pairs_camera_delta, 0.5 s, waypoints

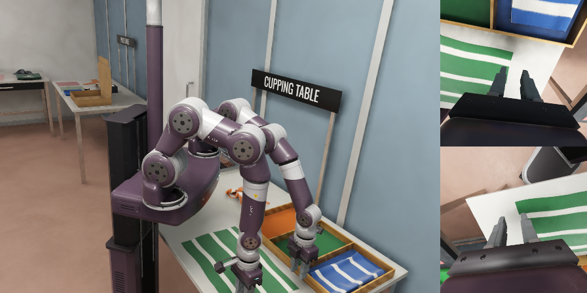R 72 458 1022, -6 93 36, -51 -34 79, 32. L 268 427 1140, -5 93 36, 51 34 -79, 32. Base. Camera 885, 6 -93 -36

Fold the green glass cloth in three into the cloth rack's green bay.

R: position x=+0 y=+0 z=+1 rotation rx=-0.3 ry=+0.1 rz=-0.6 | L: position x=+1 y=+0 z=+1 rotation rx=+0.0 ry=+0.0 rz=+0.0 | base forward=-19 left=+11 turn_left=+0.0
